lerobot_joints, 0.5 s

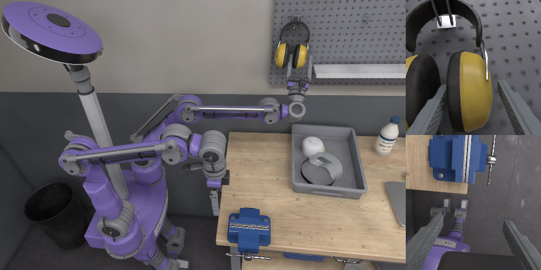R joints 0 -6 73 0 86 0, 380 -177 317, 0 0 -100, 0 -100 0, 80. L joints 4 42 89 58 -83 96, 665 426 486, 10 85 52, 100 -8 -5, 65. Torso joints 332. Camera 485 -720 1109, -17 72 -68, 99 15 -9
{"right_j1.pos": 0.1, "right_j2.pos": -5.8, "right_j3.pos": 73.2, "right_j4.pos": 0.0, "right_j5.pos": 86.0, "right_j6.pos": 0.0, "right_grip.pos": 100, "left_j1.pos": 4.1, "left_j2.pos": 41.9, "left_j3.pos": 89.4, "left_j4.pos": 58.3, "left_j5.pos": -83.0, "left_j6.pos": 95.8, "left_grip.pos": 81, "t1.pos": 332.4}

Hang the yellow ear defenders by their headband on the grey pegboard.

{"right_j1.pos": 0.0, "right_j2.pos": -5.7, "right_j3.pos": 73.2, "right_j4.pos": 0.0, "right_j5.pos": 86.0, "right_j6.pos": 0.0, "right_grip.pos": 100, "left_j1.pos": 0.3, "left_j2.pos": 41.1, "left_j3.pos": 95.0, "left_j4.pos": 58.5, "left_j5.pos": -86.3, "left_j6.pos": 93.7, "left_grip.pos": 81, "t1.pos": 332.4}
